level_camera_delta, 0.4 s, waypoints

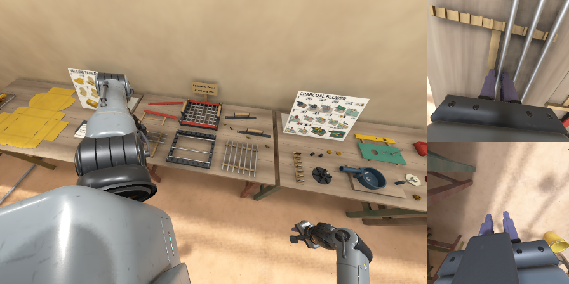R 414 835 -39, 0 100 0, 37 -1 -93, 24. L -485 866 520, 0 100 0, 16 0 99, 16. Base. Head 68 60. Camera 1709, 0 87 50, 100 0 0

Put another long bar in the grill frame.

L499496500500500500484 B500500500
